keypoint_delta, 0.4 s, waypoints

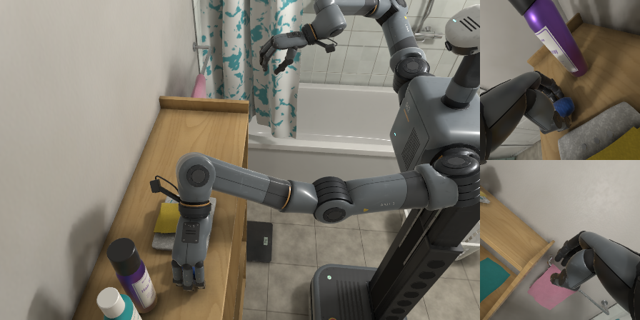R 99 589 992, -42 91 -4, -91 -42 -8, 25, tips 17 26 124, 25 67 124, 6 68 124, -14 68 121. L -112 704 365, 2 100 0, 8 0 100, 41, tips 17 -19 123, 26 -77 125, 6 -77 124, -15 -76 121. Camera 724, 0 71 70, 100 0 0

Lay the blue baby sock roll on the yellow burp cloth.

Rt500499500i500500500m500500500r500500500 L500500500499500493500500507t500497500i500505500m500504500r500503500
